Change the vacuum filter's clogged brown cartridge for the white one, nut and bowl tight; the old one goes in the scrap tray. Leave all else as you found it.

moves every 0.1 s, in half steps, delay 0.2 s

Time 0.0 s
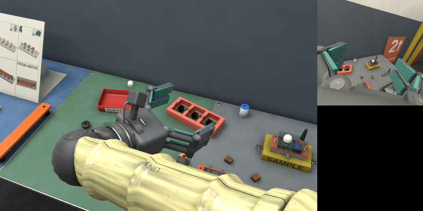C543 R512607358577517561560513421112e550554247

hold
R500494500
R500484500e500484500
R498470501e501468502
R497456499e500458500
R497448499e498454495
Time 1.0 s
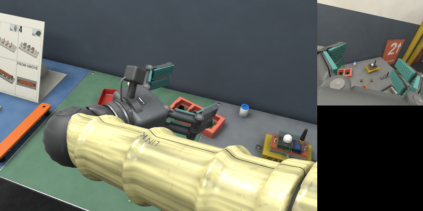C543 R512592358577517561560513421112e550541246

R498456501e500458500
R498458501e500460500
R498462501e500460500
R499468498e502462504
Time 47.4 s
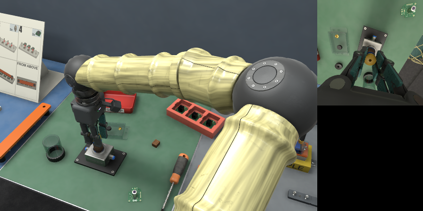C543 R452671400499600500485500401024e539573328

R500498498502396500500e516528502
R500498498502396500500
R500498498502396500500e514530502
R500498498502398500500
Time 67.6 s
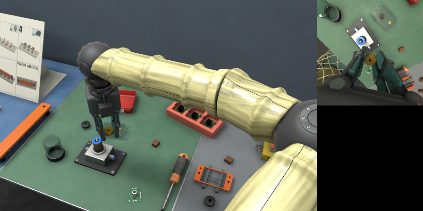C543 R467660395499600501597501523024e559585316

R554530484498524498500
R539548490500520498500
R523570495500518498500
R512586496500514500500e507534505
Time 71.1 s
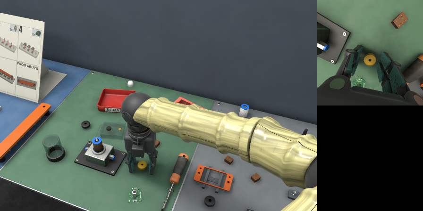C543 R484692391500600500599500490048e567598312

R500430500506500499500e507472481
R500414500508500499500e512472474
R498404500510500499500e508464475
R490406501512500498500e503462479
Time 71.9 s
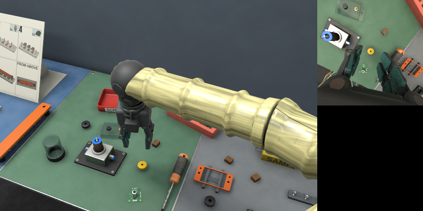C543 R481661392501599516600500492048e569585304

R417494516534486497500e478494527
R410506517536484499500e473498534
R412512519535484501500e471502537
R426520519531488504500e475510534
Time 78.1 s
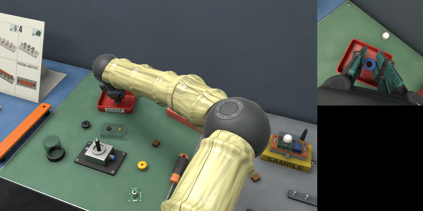C543 R459683464498584555600500503025e533603343

R498510498
R500510498
R500510500
R500510500
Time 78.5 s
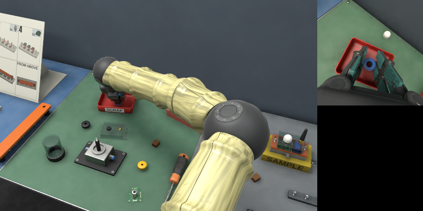C543 R459685464498584555600500503025e532604343

R500500500
hold
hold
hold
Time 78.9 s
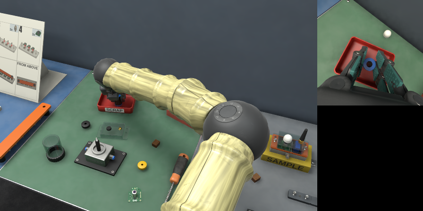C543 R459686464498584555600500503025e532604343

hold
hold
R498500500500500500523
hold
hold
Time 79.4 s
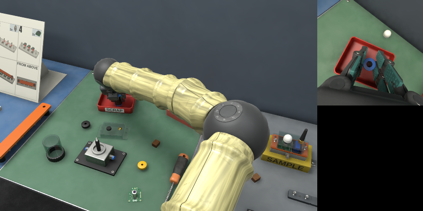C543 R459686464498584555600500503031e532604343

R500498500
R500492498
R499474496
R499450492
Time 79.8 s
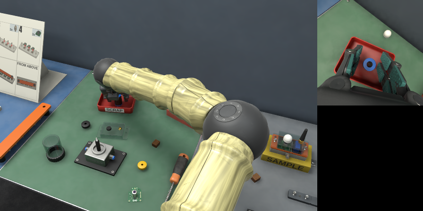C543 R459685464498584555600500503048e532603343

R500428488e512466486
R502414488500500500504e516462482
R508416487e516462482
R516422486500502500510e519466479
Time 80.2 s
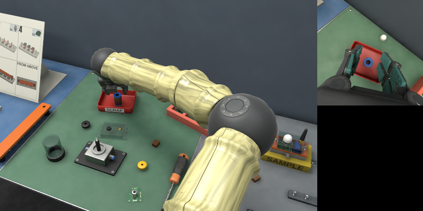C543 R460671462498583555600500503049e535596340

R536434485500504500500
R564446485500508500506
R592462482500512500500e550480456
R612472480500514500504e562494451
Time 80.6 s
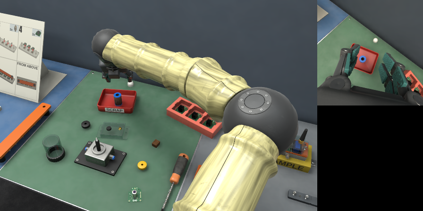C543 R468657459500583555600500500065e541589334

R627484482500516500500e565502446
R631494481500516500504e561504447
R629500481502516500500e557508447
R629498481502516498500e553508448
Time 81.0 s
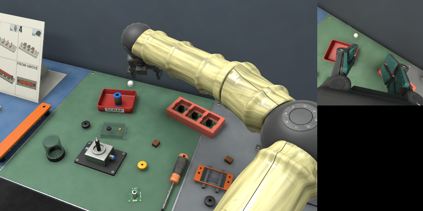C543 R494653455506583555599501488073e554589322

R631498481500516498500e549508448
R631498483500518500500e543506451
R631500481502518500500e542512454
R629502481502516498500e540516454
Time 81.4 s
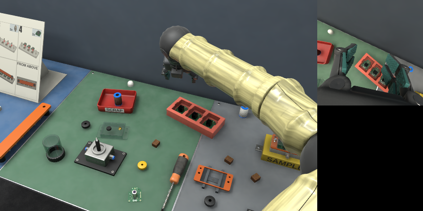C543 R523653451513582555597501476073e565590311

R631506481502516498500e534514459
R625514484500516498500e529516463
R618526489500516498500e524522470
R606540493502514500500e519524479
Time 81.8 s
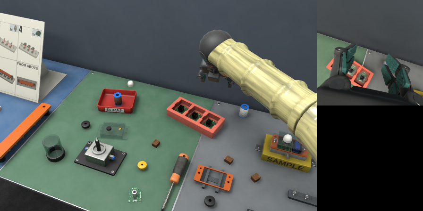C543 R551654447520582554594500465073e573594302

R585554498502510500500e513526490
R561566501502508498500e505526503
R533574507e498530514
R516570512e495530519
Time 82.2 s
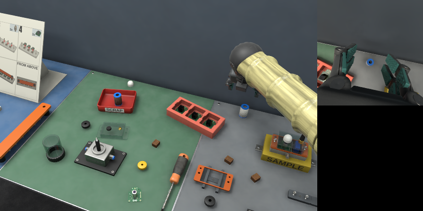C543 R571666446524582552590500457073e576600300

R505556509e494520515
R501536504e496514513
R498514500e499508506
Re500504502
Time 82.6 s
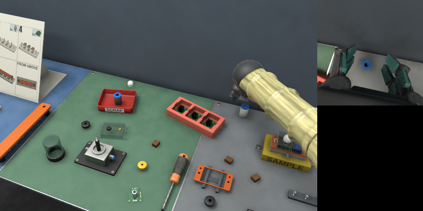C543 R573679449525581553590500457073e575604302

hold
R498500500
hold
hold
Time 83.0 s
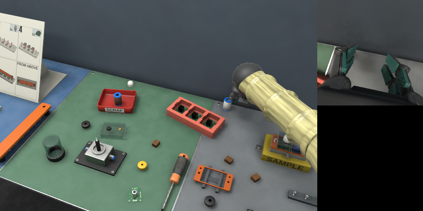C543 R573679449525581553590500457073e575605303

hold
R482498505498500500500
R464498513494498503500
R445498522492494503500
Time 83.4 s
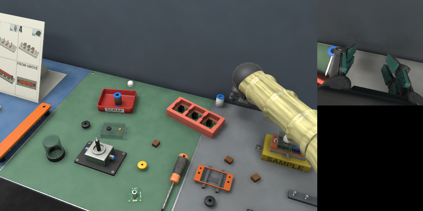C543 R572679449525581552590500457073e575605303

R433500526492492503500e473498536
R433500524492494503500e473502536
R439500523492494503500e473500534
R450498519494494503500e476498530
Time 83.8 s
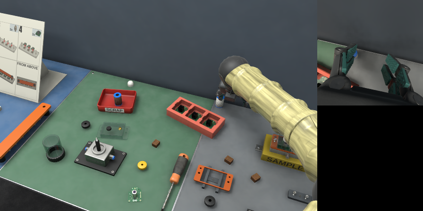C543 R559680454521585548592500461073e569604311

R465498511e485498518
R482498505498498500500e493500507
R494498501
hold
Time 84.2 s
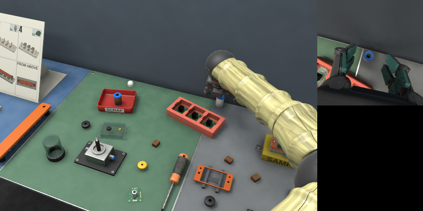C543 R552679457518587546593500464073e565604315

hold
R498516500502500500489
R500536502500500500478
R500544502
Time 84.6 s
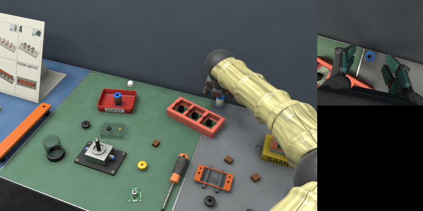C543 R551681457518587547593500464073e565604316

R500536502
R498516500
R498502498
hold
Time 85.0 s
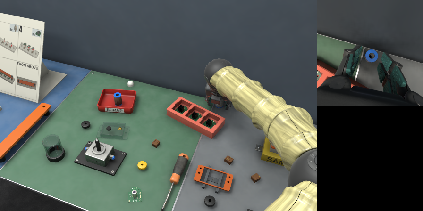C543 R552688457518587546593500464051e564607317

R500500500502500500460
R500498500502500500460
R498498498500500500460
R498498498500500500469
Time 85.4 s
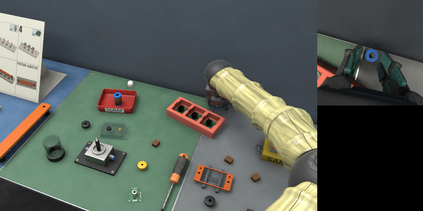C543 R552688457518587547593500464030e564607317

R498498500
Re502508500
hold
hold
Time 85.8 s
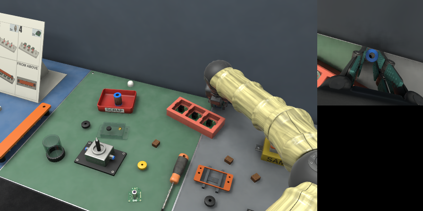C543 R552688457518587547593500464026e565607317

hold
hold
R500480498
R500456498
R498428498
